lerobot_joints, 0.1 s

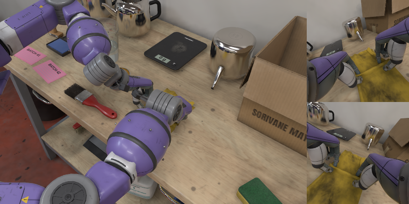R joints 118 12 -87 69 -90 51 -163, 604 118 916, -17 19 -97, 72 69 1, 7, tips 15 31 124, 15 62 126, 6 44 74, -10 40 66. L joints 137 49 -111 122 53 -84 126, 541 182 914, 18 -17 -97, -73 -68 -2, 0, tips 16 -37 122, 16 -57 123, 6 -44 64, -10 -42 57. Torso joints 349. Camera 515 -460 1572, 5 71 -70, 100 -8 -1
{"right_j1.pos": 118.5, "right_j2.pos": 11.8, "right_j3.pos": -86.6, "right_j4.pos": 69.0, "right_j5.pos": -90.0, "right_j6.pos": 51.5, "right_j7.pos": -163.5, "right_grip.pos": 7, "right_thumb_x.pos": 15.5, "right_thumb_y.pos": 31.0, "right_thumb_z.pos": 124.5, "right_index_x.pos": 15.3, "right_index_y.pos": 62.0, "right_index_z.pos": 125.5, "right_middle_x.pos": 6.0, "right_middle_y.pos": 43.5, "right_middle_z.pos": 74.4, "right_ring_x.pos": -10.1, "right_ring_y.pos": 40.3, "right_ring_z.pos": 66.3, "left_j1.pos": 136.8, "left_j2.pos": 49.1, "left_j3.pos": -110.7, "left_j4.pos": 122.2, "left_j5.pos": 53.0, "left_j6.pos": -83.9, "left_j7.pos": 125.8, "left_grip.pos": 0, "left_thumb_x.pos": 16.3, "left_thumb_y.pos": -36.6, "left_thumb_z.pos": 122.3, "left_index_x.pos": 16.4, "left_index_y.pos": -56.8, "left_index_z.pos": 123.3, "left_middle_x.pos": 6.2, "left_middle_y.pos": -43.8, "left_middle_z.pos": 63.7, "left_ring_x.pos": -10.3, "left_ring_y.pos": -41.8, "left_ring_z.pos": 56.6, "t1.pos": 349.4}

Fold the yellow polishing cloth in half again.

{"right_j1.pos": 118.3, "right_j2.pos": 11.7, "right_j3.pos": -86.7, "right_j4.pos": 68.9, "right_j5.pos": -90.0, "right_j6.pos": 51.4, "right_j7.pos": -163.5, "right_grip.pos": 1, "right_thumb_x.pos": 15.0, "right_thumb_y.pos": 35.5, "right_thumb_z.pos": 124.5, "right_index_x.pos": 15.8, "right_index_y.pos": 57.0, "right_index_z.pos": 125.5, "right_middle_x.pos": 5.8, "right_middle_y.pos": 43.9, "right_middle_z.pos": 74.0, "right_ring_x.pos": -9.3, "right_ring_y.pos": 40.2, "right_ring_z.pos": 65.8, "left_j1.pos": 136.8, "left_j2.pos": 49.1, "left_j3.pos": -110.7, "left_j4.pos": 122.1, "left_j5.pos": 53.0, "left_j6.pos": -83.8, "left_j7.pos": 125.7, "left_grip.pos": 0, "left_thumb_x.pos": 15.8, "left_thumb_y.pos": -39.8, "left_thumb_z.pos": 121.3, "left_index_x.pos": 16.9, "left_index_y.pos": -52.8, "left_index_z.pos": 122.1, "left_middle_x.pos": 6.3, "left_middle_y.pos": -44.7, "left_middle_z.pos": 62.7, "left_ring_x.pos": -10.3, "left_ring_y.pos": -42.2, "left_ring_z.pos": 56.0, "t1.pos": 349.3}
